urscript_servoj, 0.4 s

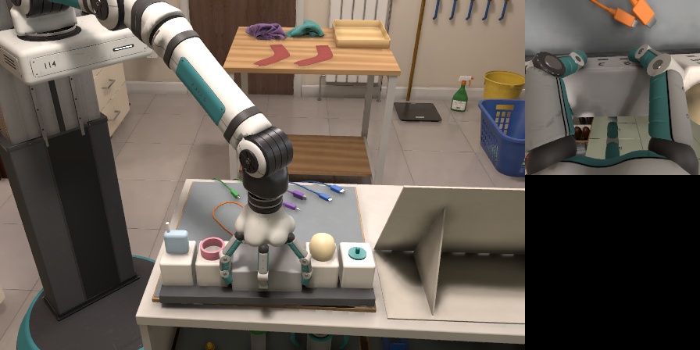R joints -4 79 43 1 59 13, 777 55 917, -2 1 -100, 99 -16 -2, 102, tips 0 -68 146, 56 -30 149, 48 60 146, -19 27 147, -67 -17 146. Torso joints 860. Base. Camera 1299 -414 1560, -64 56 -53, 67 75 0
servoj([-0.0718, 1.3833, 0.7476, 0.0116, 1.0219, 0.2313])
rq_move(90)
set_thumb([0.000, -0.068, 0.146])
set_index([0.056, -0.030, 0.149])
set_middle([0.048, 0.060, 0.146])
set_ring([-0.019, 0.027, 0.147])
set_little([-0.067, -0.017, 0.146])
set_torso([0.860])
set_base([0.000, 0.000, 0.0000])

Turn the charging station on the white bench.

servoj([-0.0728, 1.3927, 0.7325, 0.0105, 1.0300, 0.2416])
rq_move(99)
set_thumb([0.000, -0.069, 0.146])
set_index([0.057, -0.030, 0.149])
set_middle([0.048, 0.061, 0.147])
set_ring([-0.019, 0.026, 0.147])
set_little([-0.068, -0.017, 0.147])
set_torso([0.861])
set_base([0.000, 0.000, -0.0003])
